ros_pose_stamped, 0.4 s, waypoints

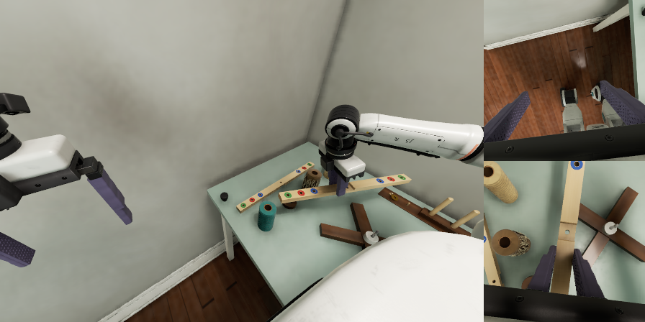R 299 -495 159, -11 -33 -94, -94 33 -1, 30. L 399 130 296, 0 0 -100, 0 -100 0, 128. Base. Head -30 39. Camera 145 -43 566, 67 -39 -63, -50 -87 0
right_pose: {position: {x: 0.2990, y: -0.4949, z: 0.1591}, orientation: {x: 0.569, y: -0.804, z: 0.103, w: 0.140}}
right_gripper: {position: 0.0295}
left_pose: {position: {x: 0.3987, y: 0.1303, z: 0.2964}, orientation: {x: 1.000, y: 0.000, z: -0.001, w: 0.001}}
left_gripper: {position: 0.1280}
base: {forward: 0.0000, left: 0.0000, turn_left: 0.000}
head: {pan: -0.521, tilt: 0.684}

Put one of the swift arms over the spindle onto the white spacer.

right_pose: {position: {x: 0.2001, y: -0.5073, z: 0.1432}, orientation: {x: 0.393, y: -0.903, z: 0.069, w: 0.159}}
right_gripper: {position: 0.0004}
left_pose: {position: {x: 0.3985, y: 0.1303, z: 0.2966}, orientation: {x: 1.000, y: 0.000, z: 0.000, w: 0.000}}
